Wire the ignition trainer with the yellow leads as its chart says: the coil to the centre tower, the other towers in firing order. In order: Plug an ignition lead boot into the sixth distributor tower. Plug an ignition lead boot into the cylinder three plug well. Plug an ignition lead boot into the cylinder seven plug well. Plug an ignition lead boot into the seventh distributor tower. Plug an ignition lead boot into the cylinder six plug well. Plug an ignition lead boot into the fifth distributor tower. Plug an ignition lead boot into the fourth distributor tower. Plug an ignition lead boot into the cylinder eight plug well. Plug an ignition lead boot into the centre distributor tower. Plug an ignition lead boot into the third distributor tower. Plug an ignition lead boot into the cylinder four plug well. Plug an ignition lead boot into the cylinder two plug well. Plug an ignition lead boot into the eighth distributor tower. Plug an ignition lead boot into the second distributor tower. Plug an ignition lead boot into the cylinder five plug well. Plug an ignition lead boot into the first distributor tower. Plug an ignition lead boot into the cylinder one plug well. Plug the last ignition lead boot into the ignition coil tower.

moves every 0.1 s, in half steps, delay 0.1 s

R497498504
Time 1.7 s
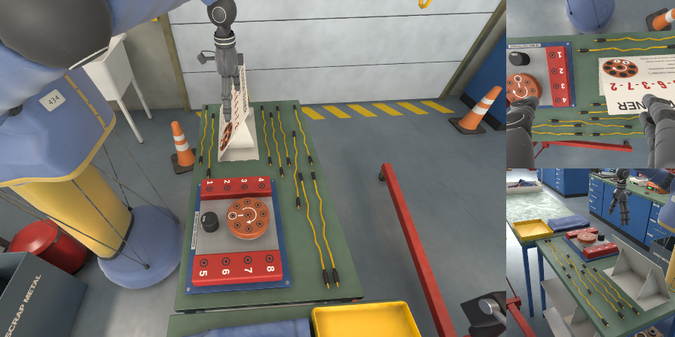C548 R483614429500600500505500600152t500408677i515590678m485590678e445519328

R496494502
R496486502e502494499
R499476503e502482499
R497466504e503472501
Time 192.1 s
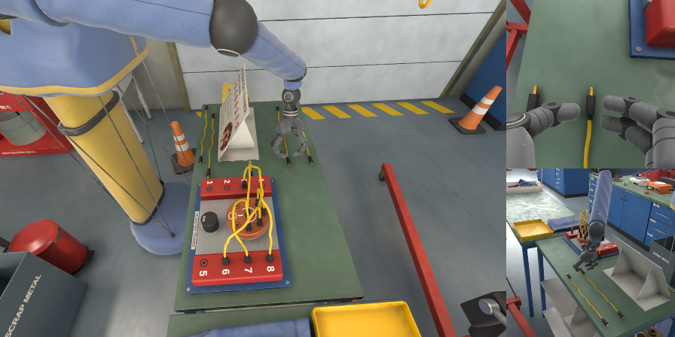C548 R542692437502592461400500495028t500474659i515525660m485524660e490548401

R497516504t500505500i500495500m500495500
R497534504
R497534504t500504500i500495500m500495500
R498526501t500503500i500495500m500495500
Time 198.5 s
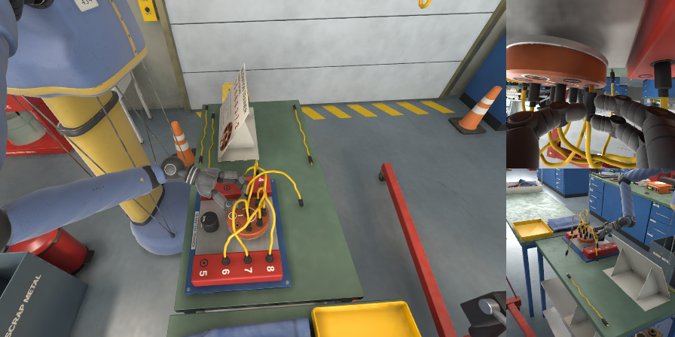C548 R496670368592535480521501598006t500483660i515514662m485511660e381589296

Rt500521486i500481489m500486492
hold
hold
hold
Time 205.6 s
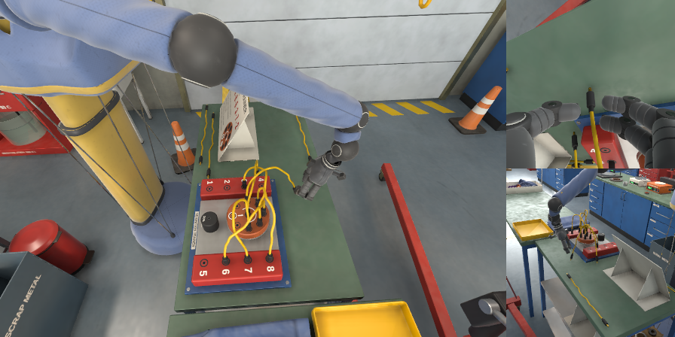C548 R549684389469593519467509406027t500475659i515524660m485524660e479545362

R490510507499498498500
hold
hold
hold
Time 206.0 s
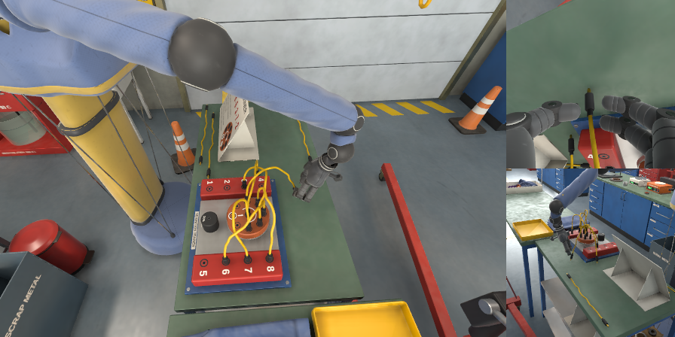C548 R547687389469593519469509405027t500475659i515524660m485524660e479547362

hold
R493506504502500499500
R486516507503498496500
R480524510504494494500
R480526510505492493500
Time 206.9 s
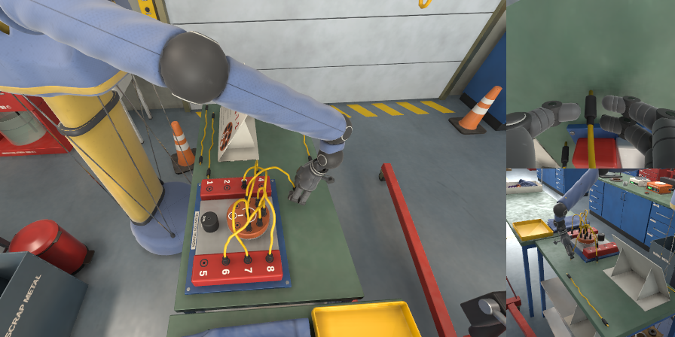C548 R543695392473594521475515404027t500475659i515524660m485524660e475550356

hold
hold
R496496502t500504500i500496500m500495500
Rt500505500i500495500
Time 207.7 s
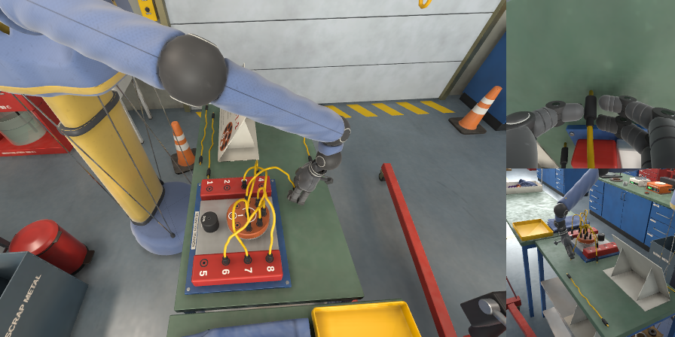C548 R543695392473594522475516404016t500479659i515519660m485518661e475550355

Rt500504500i500495500m500494500
Rt500501500i500495500m500494500
Rt500500499i500499499m500499499
Rt500507495i500494496m500495496
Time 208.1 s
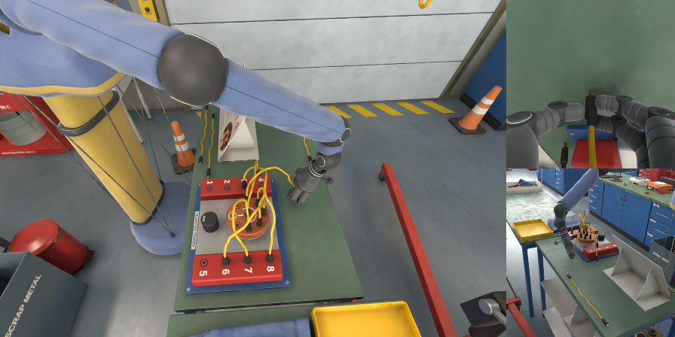C548 R543695392473594522475515404009t500482660i515515661m485512661e475550355

R497496504t500514491i500490493m500490493
R497488504t500518489i500486492m500487492
R496476502
R493450499498500501500t500517490i500483491m500488494e503484492
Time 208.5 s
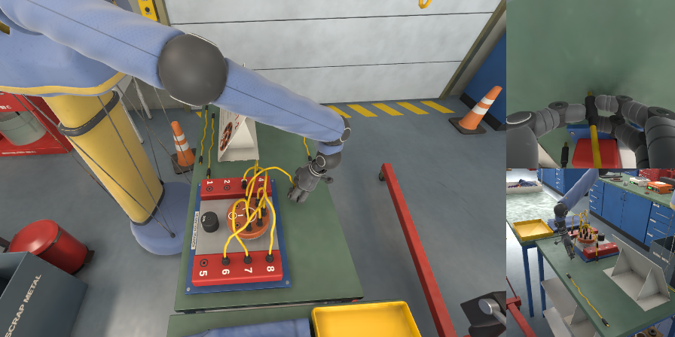C548 R543694392473594522475515404006t500483658i515515660m485509659e475550355

R487422497496500505500t500516491i500480489m500494498
R478398493493500513500i500478487m500498501
R466388491489498519500t500516491i500476487m500498501
R450394490488498524500
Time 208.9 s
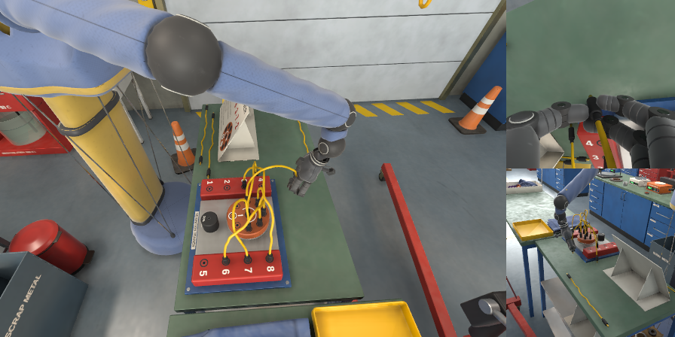C548 R540679391470593519475511404000t500487657i515517662m485501656e474540351

R436414493488498529500t500516490i500475485m500497500e526442541
R423464499490500528500t500517489i500474484m500496499e525464539
R416510507493500522500i500477488m500492495
R421540509496500513500
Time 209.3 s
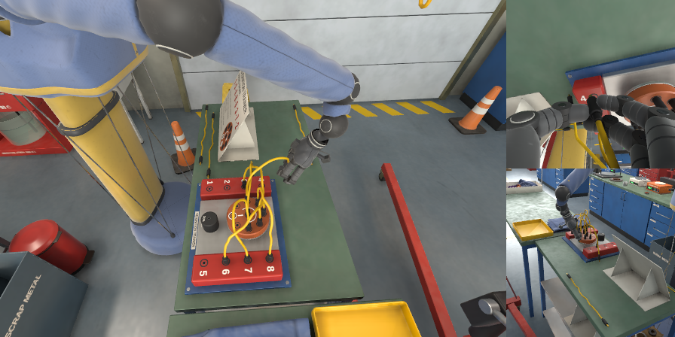C548 R527663389454588511474499403000t500487658i515517663m485501657e475526353

R433550510t500516489i500478488
R447544511t500515491i500479489m500495497
R461532511501500502500t500514492i500480490m500496498
R475520508t500515490i500478488m500495496
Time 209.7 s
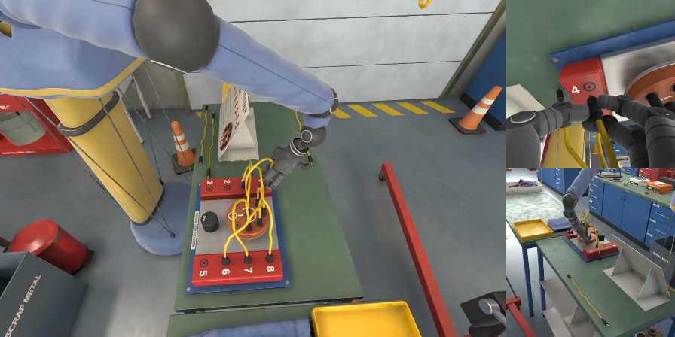C548 R512673390449586510474496403000t500487658i515517663m485499657e473532349

R486510507t500513492i500480490m500496497
hold
hold
hold
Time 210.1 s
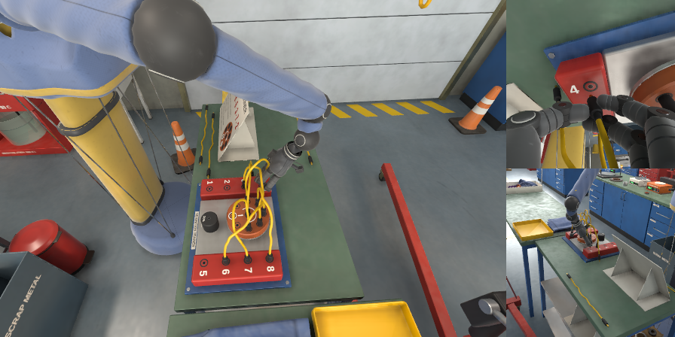C548 R509676392449585510475496403000t500488659i515517664m485499657e472534348

hold
hold
hold
hold
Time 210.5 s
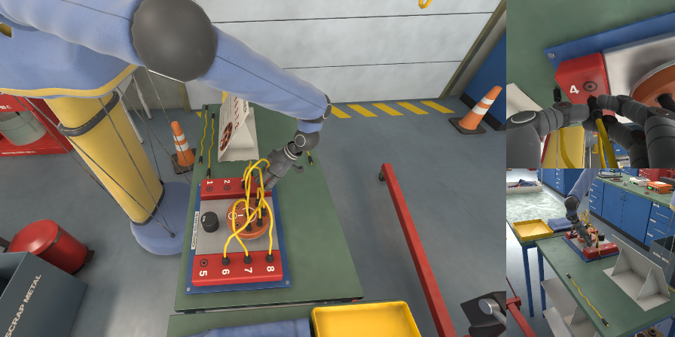C548 R509676391449585510474496403000t500488659i515517664m485499657e472534347

hold
hold
hold
hold
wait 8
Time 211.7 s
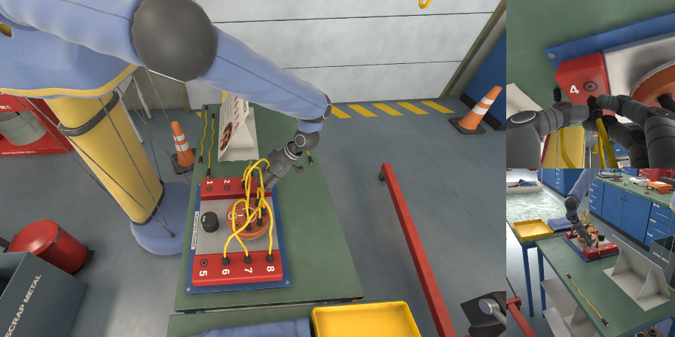C548 R509676391449585510475496403000t500488659i515517664m485499657e472534347

hold
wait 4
R497500504490500485500
R496504506478500471500
R496506509475500464500t500515490i500479488m500495496
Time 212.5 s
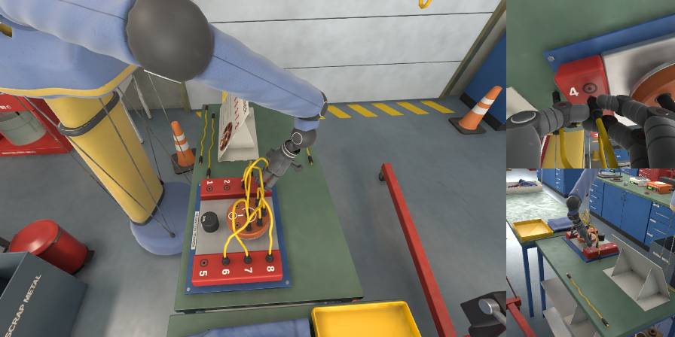C548 R509677391455589505474493404000t500488659i515517664m485499657e471533346

R497508511475500464500t500516489i500477487m500493495
R497510508483500475500t500518488i500476486m500492495
R498510505
R499510503t500515490i500478488m500495496
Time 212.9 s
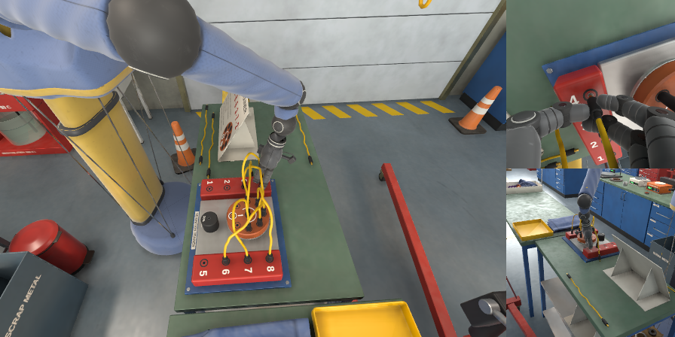C548 R509679393474596491472484405000t500488659i515517664m485499657e469529342

R498506501t500513492i500480490m500496498
R496504502t500515490i500478488m500495496
Rt500516489i500477487m500494495
Rt500518488i500475486m500492495
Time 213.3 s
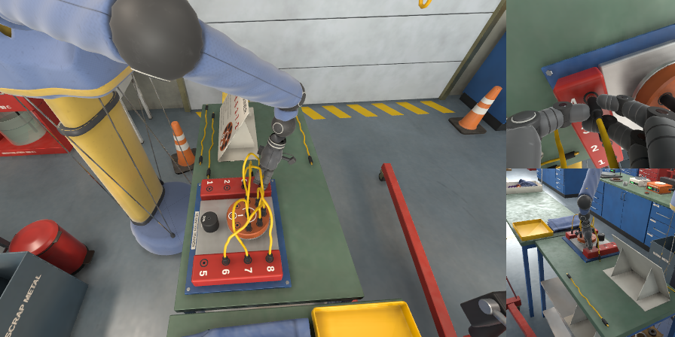C548 R509681392474596491472484405000t500488659i515518664m485499657e469530342

hold
R496502502
R496506502499500498500
R496510502
R495514503498500496500
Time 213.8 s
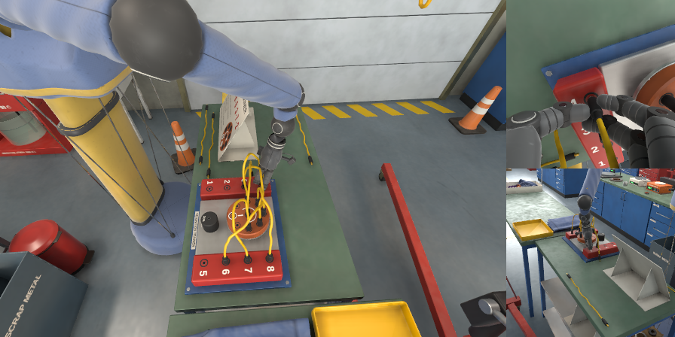C548 R509681393475596491472484406000t500488659i515518664m485499657e469530342

R495518503495500496500
R495522503
R496522502499500498500
hold
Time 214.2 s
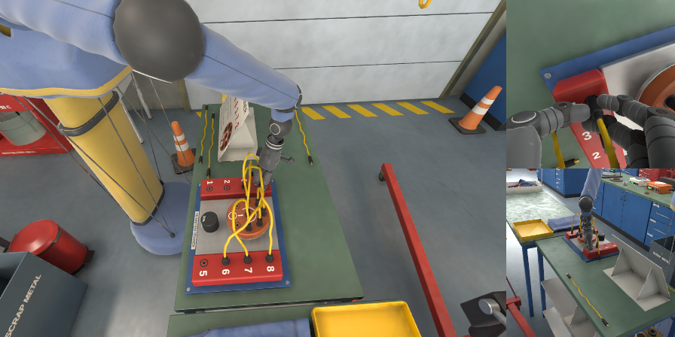C548 R509683393478597488471482406000t500489658i515518664m485498657e469532343

R496512500
R496504500
R496496500
R496494502
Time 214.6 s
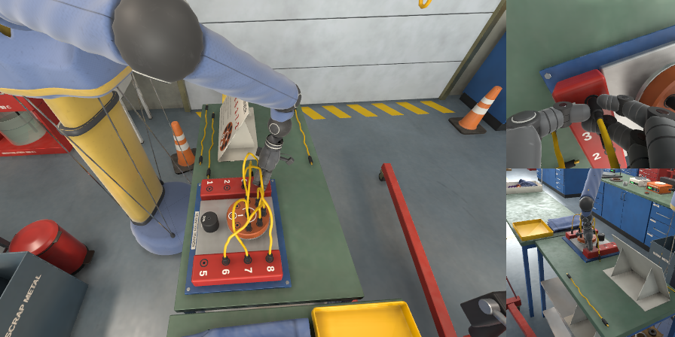C548 R509683393478597488471482406000t500488658i515518664m485498657e469532342

hold
hold
Rt500515490i500479488m500496496
Rt500504496i500489492m500508500
Rt500491499i500502495m500516501
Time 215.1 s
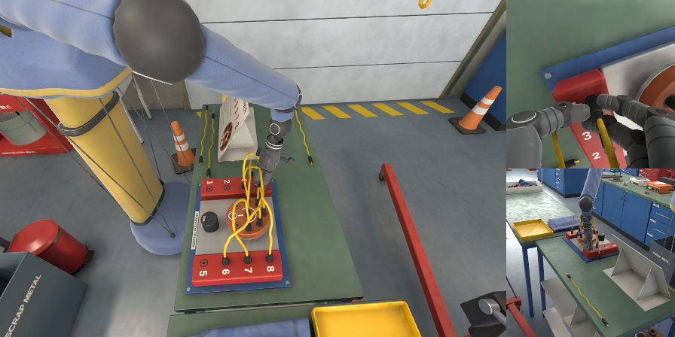C548 R509683393478597488471482406000t500488658i515518664m485499657e469531342

Rt500486502i500507496m500521503
Rt500484502i500508496m500519503
Rt500491501i500507498m500520503
Rt500497499i500502500m500509501
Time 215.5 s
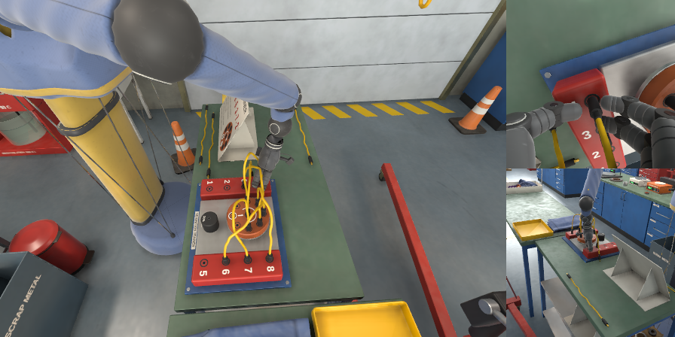C548 R509683393478597489471482406024t500475660i515524660m485519659e469531342

Rt500501499m500503501
hold
Rm500498500
R501494502498498501500
R504490500498496501500
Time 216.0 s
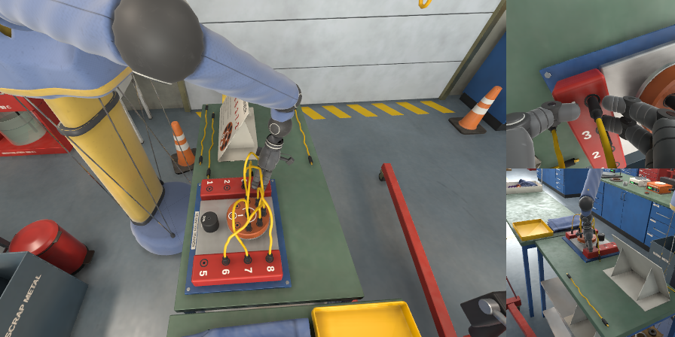C548 R509683393478597488471482406028t500474658i515525660m485525660e469531342

R515480494500490500500
R523466484500480500500
R538456478498478496500
R556450478495486496500
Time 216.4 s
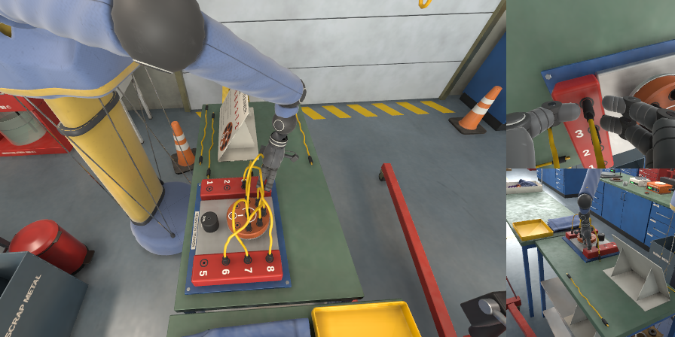C548 R514678390479597486482482403027t500474658i515525660m485524660e470528343

R572460501493506490500e523482540
R587482543487536484500
R594502578485558479500
R592512596484566474500
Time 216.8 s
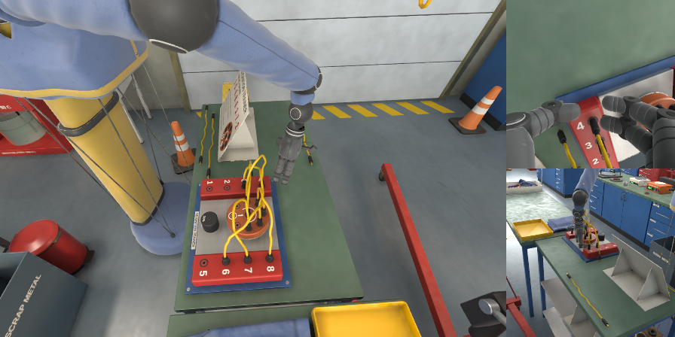C548 R531672394485597482466478409027t500474658i515525660m485524660e474524351

R586516606484568470500
R578520613484568470500
R575522615484568470500
R572524614484566468500
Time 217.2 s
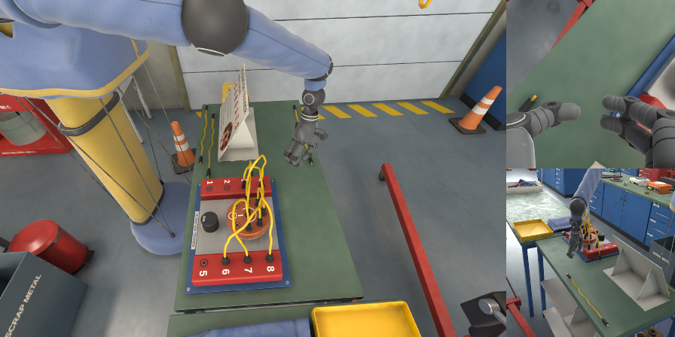C548 R551676416494597476421481441027t500474658i515525660m485524660e484535373

R564530602481562467500
R551540582481556472500
R539546563483546475500
R521546536486530482500
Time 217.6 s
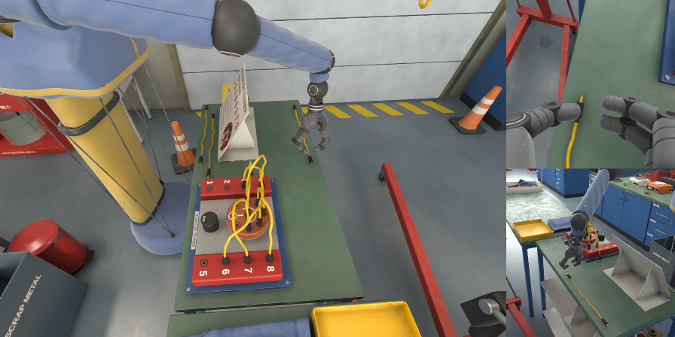C548 R565684436500594465401494484027t500474658i515525660m485524660e490549403

R507542519495516489500
R501528506
R498514501
R498504501
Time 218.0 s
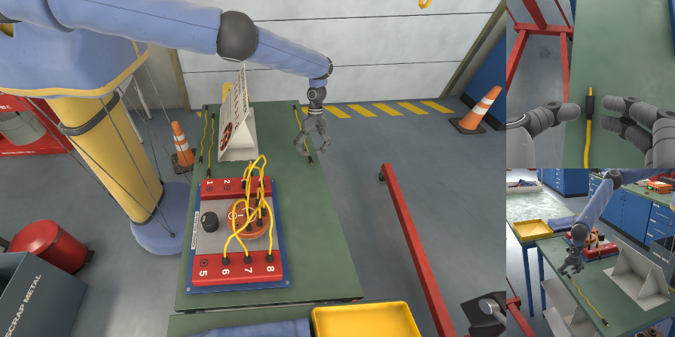C548 R567692439501592461400499495027t500474658i515525660m485524660e489559417

R496500502499500498500
hold
hold
R496516502t500504500i500495500m500495500
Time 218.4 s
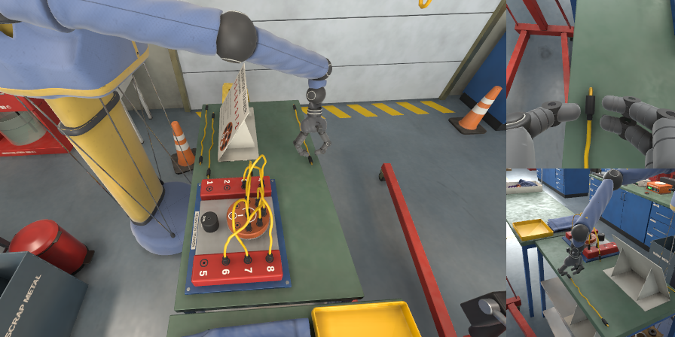C548 R567692439502592461400500495027t500474658i515525660m485524660e489559417

R497534504500498500500
R497534504t500504500i500495500m500495500
R497522504t500503500i500495500m500495500
R496510502t500503500i500495500m500495500
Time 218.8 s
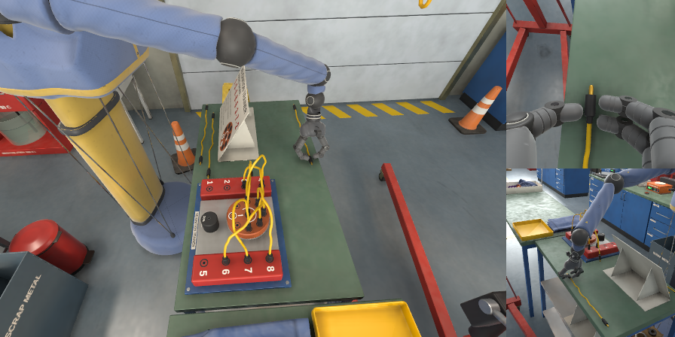C548 R567699439502592461400500495019t500478658i515520660m485519660e488564420

R496502502t500503500i500495500m500495500
Rt500503500i500495500m500496501
Rt500504500i500495500m500496501
Rt500504500i500495500m500496501
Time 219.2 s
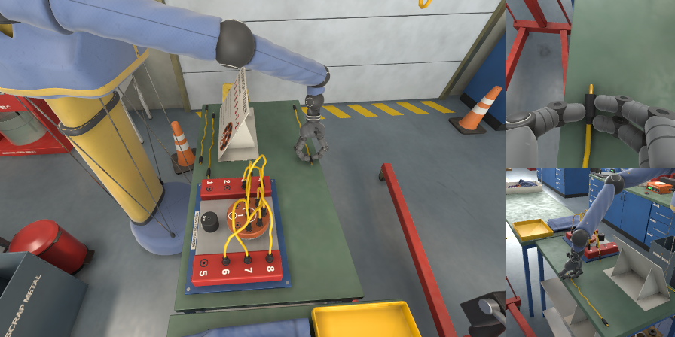C548 R567700439502592461400500494010t500482659i515514660m485514659e488565420

Rt500502498i500498498m500498499
Rt500509494i500493495m500493496
R498492501t500515490i500487492m500488493
R496478500500502500500t500517489i500486492m500486493
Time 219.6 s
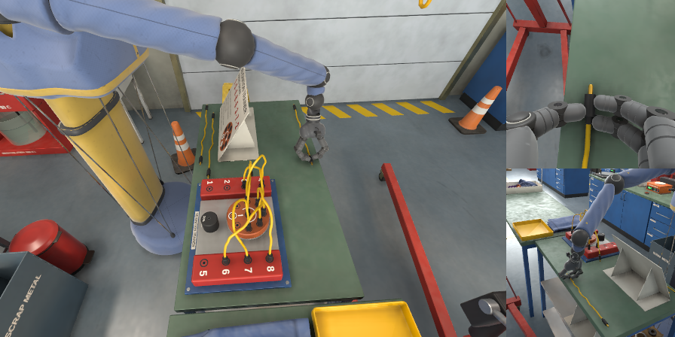C548 R567700439502592461400500494009t500482659i515514660m485513659e488565420

R493448495509512495500
R490420489519522493500t500514491i500488494m500489494
R483414480526528493500e501430385
R473422478530532493500t500516490i500487493m500487493e493422378
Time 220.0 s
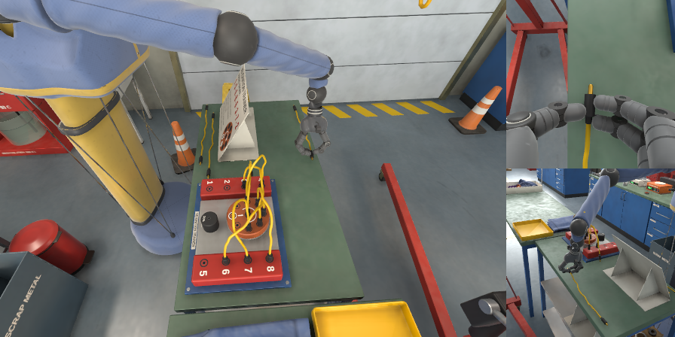C548 R566688438502595470400504506008t500482659i515513660m485513660e489557407

R468424476531534495500t500519488i500485491m500485491e479440367
R458426479532534497500e470468363
R449428479533532499500i500484492m500484491e459480359
R443428477532530501500
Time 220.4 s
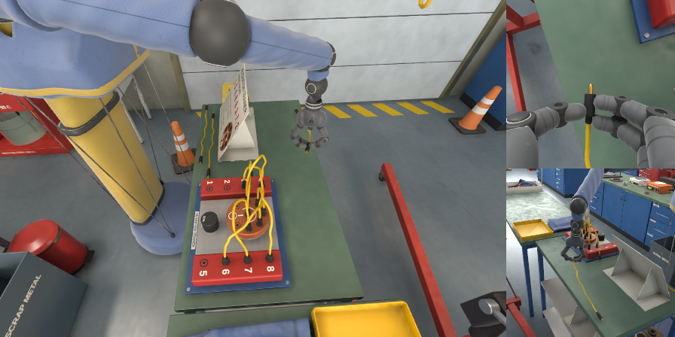C548 R558672433502600491405505531008t500482659i515513660m485513660e485543377

R434426478532528501500
R428430478530524502500
R423432477530522501500
R422436475530522498500
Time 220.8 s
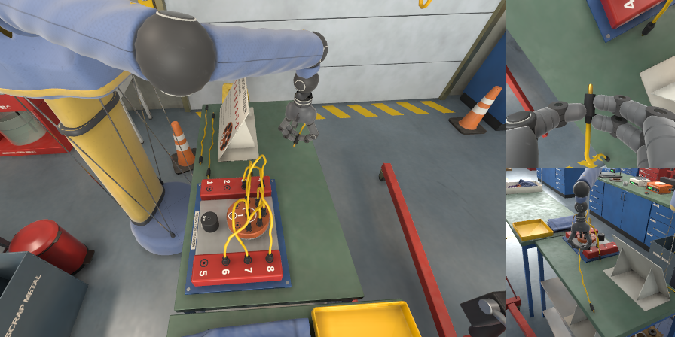C548 R543657428503599513413497549008t500482659i515513661m485513661e471539347

R421442473529520496500
R421446473530518493500e389512381
R422452475529516492500
R423456477529514487500
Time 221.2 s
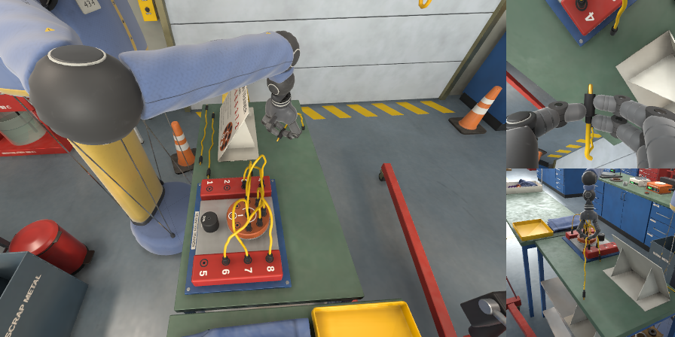C548 R527645422512594532421490561008t500482659i515513661m485513661e450541319

R424462479528514485500
R430466478528516481500
R434474478527518477500
R433478478527518475500
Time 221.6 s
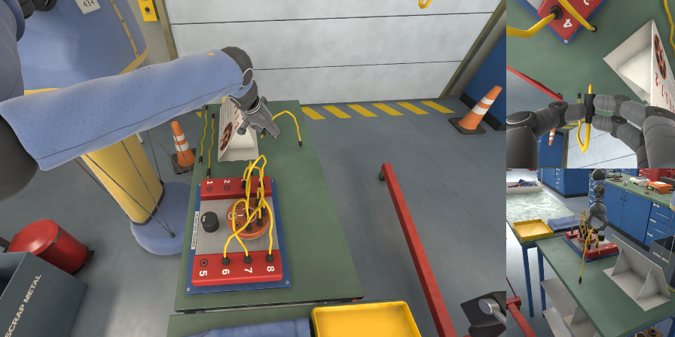C548 R512637417529584547427487567008t500482660i515513660m485513661e422545298

R434484478527520475500e343522439
R442498474525522474500
R445512472521522471500
R445516472521524471500
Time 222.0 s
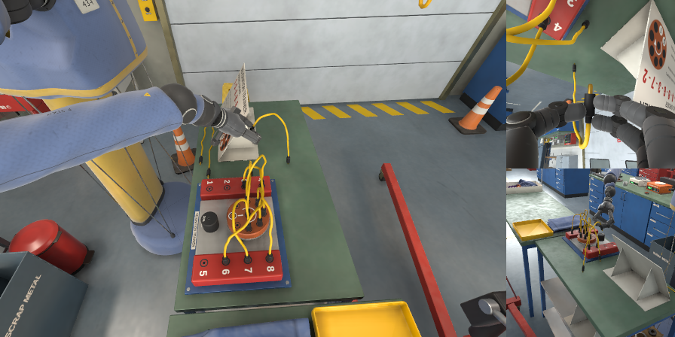C548 R499635412551567553436488576008t500482660i515513660m485513661e391550286

R447526467518524473500m500484489
R449546459514524475500
R450560456510526477500
R448570452505526479500
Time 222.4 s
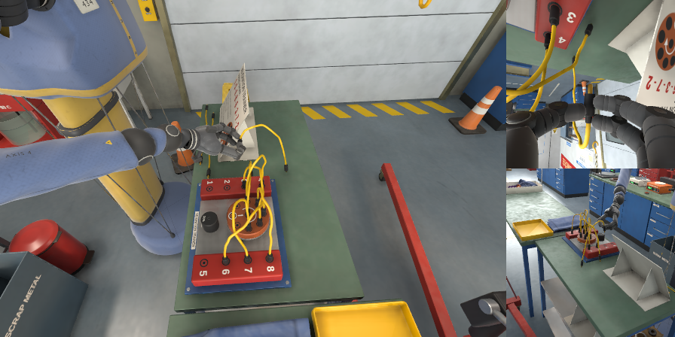C548 R488643403571551549449490585008t500482660i515513660m485513661e366556282

R443584446502526481500
R443588446498524483500e471542508
R449586457495518487500e487542509
R465576471495514491500
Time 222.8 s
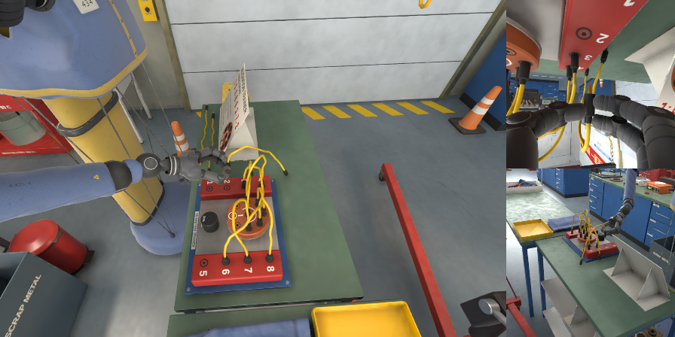C548 R477660392583542536463494593008t500482660i515512660m485513661e357564283

R485562488495510496500
R497546499
R502528504
R503512505t500517489i500488494m500485490
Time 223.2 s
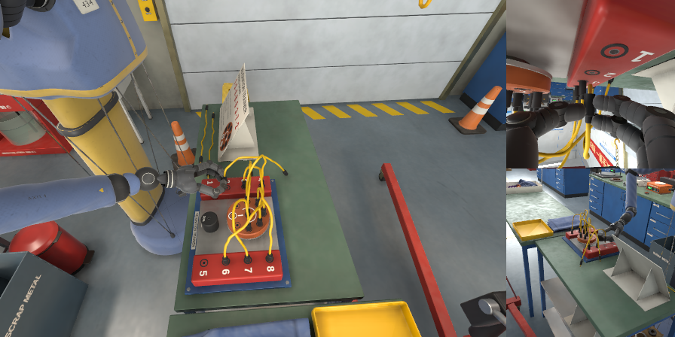C548 R475673389586540531467497595008t500482660i515512660m485513661e358572285

R499502503t500514491i500490495m500487491
hold
hold
hold
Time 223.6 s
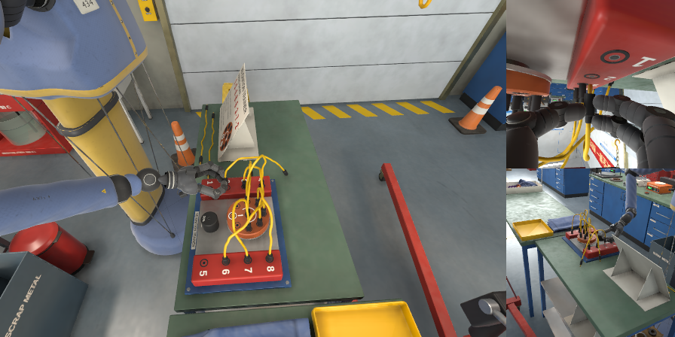C548 R475674389586540530468498595008t500482660i515512660m485513661e359574286

R497502504499500498500
R498506505498500496500
R498510505498500496500
R496512506498502496500
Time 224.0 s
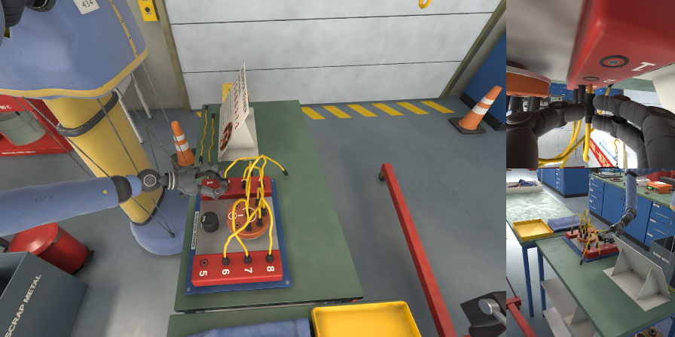C548 R475675389587539530468499595008t500482660i515512660m485513661e359575286

R496510506
R498510505
R499508503
R498504501i500492496
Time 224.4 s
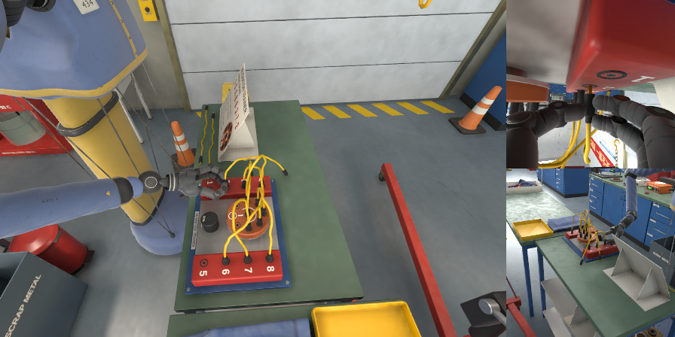C548 R475678390588538529468500595008t500482660i515512660m485513661e360579288

R499502503t500516490i500490496m500486490
R499502503t500518488i500489495m500484489
Rt500520487i500487494m500483488
hold
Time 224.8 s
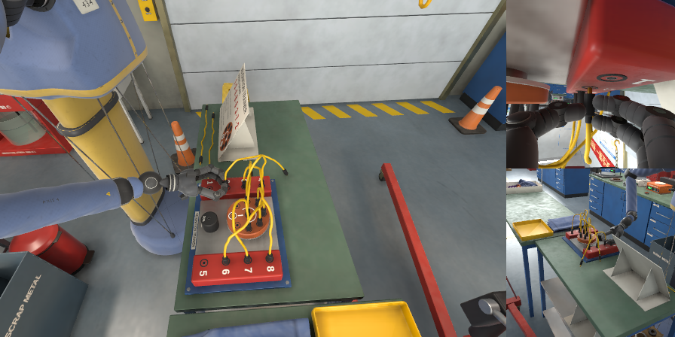C548 R475678390588538529469500595008t500482660i515512660m485513661e360579288

hold
R499508503
R499516503
R499518503
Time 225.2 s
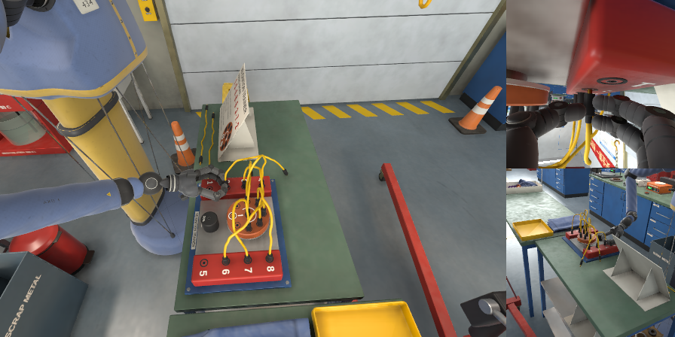C548 R475680390588538529469500595008t500482660i515512660m485513661e360579288

R497518504
R499516503
R499510503500498500500i500486492m500485491
R497504504
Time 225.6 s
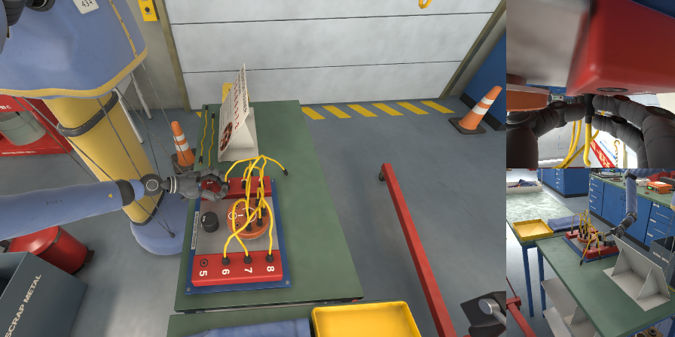C548 R475681390588538529468500595008t500482660i515512660m485513661e361581288

R497498504
hold
hold
Rt500510494i500492496m500492496
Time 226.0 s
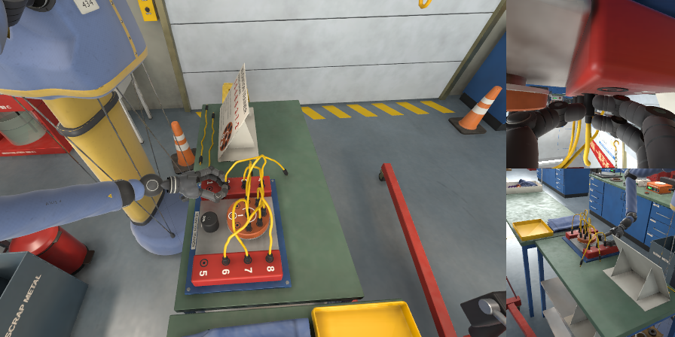C548 R475681390587538530468500595008t500482660i515511660m485512661e360580288

Rt500500499i500499500m500499500
Rt500498500i500502500m500502500
Rt500497500i500503500m500503500
Rt500496500i500505500m500505500
Rt500493500i500509501m500509500
Rt500494499i500510500m500510499
Ri500508500m500507499
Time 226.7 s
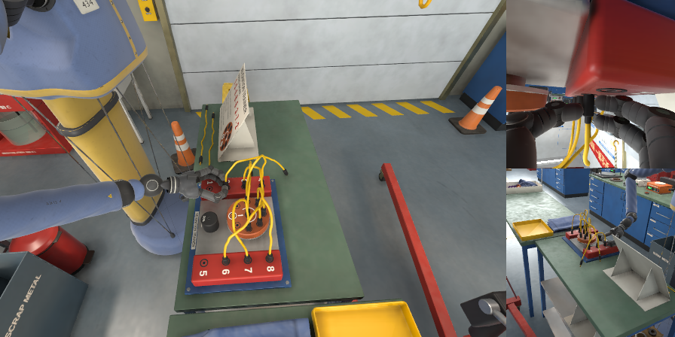C548 R475681390587538530468500595017t500477660i515516660m485517661e360580288

Rt500499499
hold
Rt500501500
hold
R496494500
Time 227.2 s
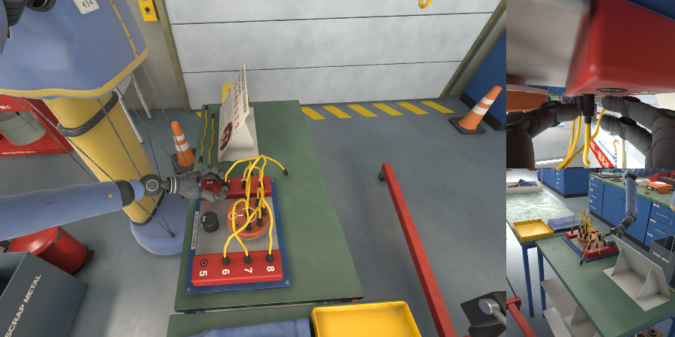C548 R475681390587538530468500595027t500474659i515524660m485524660e360580288

R490488498
R479472495496498500500e487468489
R470452491490494503500
R478430493479482504500
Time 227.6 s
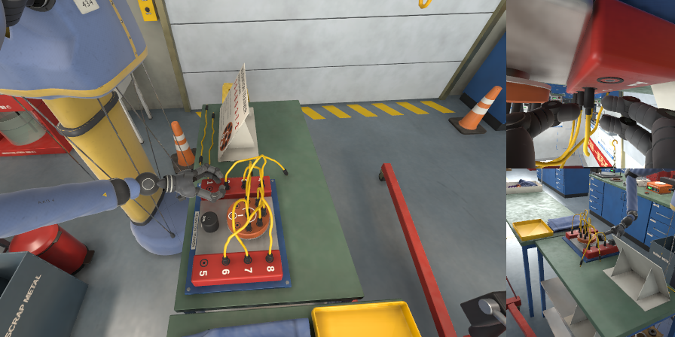C548 R472677388587539530467502594027t500474659i515524660m485524660e359577287

R494414505464468505500
R508410516455460505500
R517418529454452501500
R523428540454446501500
